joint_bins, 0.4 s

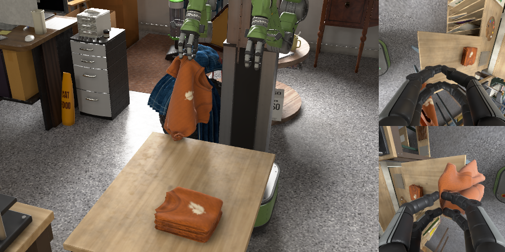R joints -12 -16 51 109 112 150 -54, 492 -139 353, 50 0 -86, -86 0 -50, 0, tips 19 -10 144, 18 5 142, -18 8 143, -18 -6 143. L joints -14 -15 50 110 108 152 -55, 490 127 356, 50 0 -86, 86 0 50, 0, tips 18 4 146, 18 -5 147, -18 -4 144, -18 6 144. Torso joints 822. Base. Camera 2087 431 1024, -82 -28 -50, -33 94 1

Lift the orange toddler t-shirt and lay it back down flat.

128 129 127 127 128 128 128 0 128 128 128 128 128 128 128 128 128 128 128 128 128 129 127 127 129 128 128 0 128 128 128 128 128 128 128 128 128 128 128 128 128 128 128 128
